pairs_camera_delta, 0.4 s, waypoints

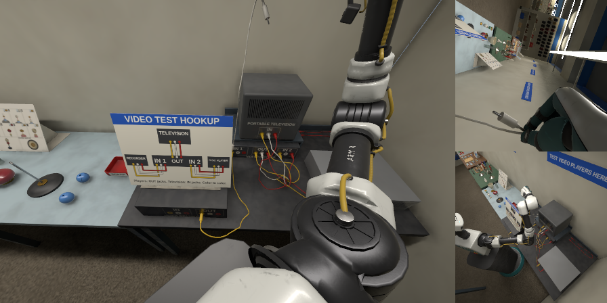R 88 -391 372, -46 -33 82, -88 21 -42, 0, tips 15 41 126, 16 55 126, 7 44 63, -10 43 56, -22 42 51. Base. Head -38 45. Camera 669, 1 -69 -73

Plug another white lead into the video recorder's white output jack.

position x=+0 y=+0 z=+0 grip=+1 thumb thumb_x=+1 thumb_y=+13 thumb_z=-4 index index_x=+2 index_y=-14 index_z=-4 middle middle_x=+0 middle_y=+0 middle_z=+0 ring ring_x=+0 ring_y=+0 ring_z=+0 little little_x=+1 little_y=-1 little_z=+1 | base forward=+0 left=+0 turn_left=+0.0
